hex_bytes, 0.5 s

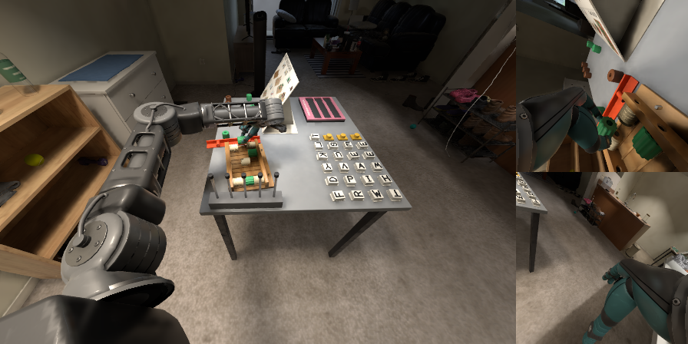R 409 397 -280, 0 100 0, 89 0 45, 96, tips 15 -12 123, 21 106 124, 4 106 125, -13 107 122. L -66 481 623, -57 81 -15, 18 -5 -98, 17, tips 14 -25 124, 15 -69 125, 6 -45 63, -10 -43 55. Base. Head 63 49. Camera 559, 0 75 66, 100 0 0

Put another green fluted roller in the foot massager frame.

80080080080080080000080080080080080080080080080080080080083C7CE85E800800800FC4800800800800800800800800800800800800800800800800800
